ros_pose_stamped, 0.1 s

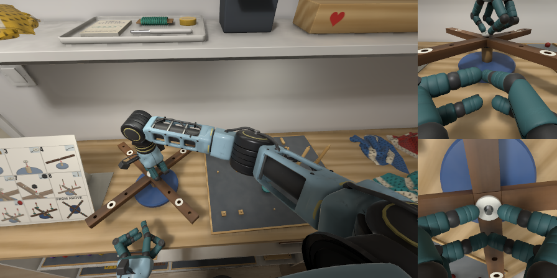R 524 -1 92, 0 0 -100, 95 30 0, 17, tips 18 -15 109, 19 18 109, -19 7 108, -19 -6 108. L 360 74 79, 94 -35 -4, -35 -94 0, 0, tips 1 0 132, 19 -13 105, -19 -13 106, -19 13 105. Base. Head -24 46. Camera 126 -32 624, 64 -28 -72, -41 -91 0
right_pose: {position: {x: 0.5238, y: -0.0013, z: 0.0921}, orientation: {x: 0.591, y: 0.807, z: 0.000, w: 0.000}}
right_gripper: {position: 0.0170}
right_thumb: {thumb_x: 0.0185, thumb_y: -0.0153, thumb_z: 0.1092}
right_index: {index_x: 0.0186, index_y: 0.0179, index_z: 0.1092}
right_middle: {middle_x: -0.0186, middle_y: 0.0067, middle_z: 0.1081}
right_ring: {ring_x: -0.0186, ring_y: -0.0060, ring_z: 0.1081}
left_pose: {position: {x: 0.3600, y: 0.0740, z: 0.0787}, orientation: {x: 0.709, y: -0.127, z: 0.683, w: 0.122}}
left_gripper: {position: 0.0000}
left_thumb: {thumb_x: 0.0014, thumb_y: -0.0004, thumb_z: 0.1320}
left_index: {index_x: 0.0186, index_y: -0.0127, index_z: 0.1053}
left_middle: {middle_x: -0.0186, middle_y: -0.0127, middle_z: 0.1060}
left_ring: {ring_x: -0.0186, ring_y: 0.0127, ring_z: 0.1054}
base: {forward: 0.0000, left: 0.0000, turn_left: 0.000}
head: {pan: -0.420, tilt: 0.799}

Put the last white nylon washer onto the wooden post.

right_pose: {position: {x: 0.5240, y: -0.0012, z: 0.0920}, orientation: {x: 0.591, y: 0.807, z: 0.000, w: 0.000}}
right_gripper: {position: 0.0167}
right_thumb: {thumb_x: 0.0185, thumb_y: -0.0163, thumb_z: 0.1093}
right_index: {index_x: 0.0186, index_y: 0.0189, index_z: 0.1092}
right_middle: {middle_x: -0.0186, middle_y: 0.0077, middle_z: 0.1081}
right_ring: {ring_x: -0.0186, ring_y: -0.0070, ring_z: 0.1081}
left_pose: {position: {x: 0.3601, y: 0.0740, z: 0.0786}, orientation: {x: 0.709, y: -0.127, z: 0.683, w: 0.121}}
left_gripper: {position: 0.0001}
left_thumb: {thumb_x: 0.0015, thumb_y: -0.0011, thumb_z: 0.1320}
left_index: {index_x: 0.0186, index_y: -0.0128, index_z: 0.1052}
left_ring: {ring_x: -0.0186, ring_y: 0.0131, ring_z: 0.1056}
base: {forward: 0.0001, left: 0.0000, turn_left: 0.000}
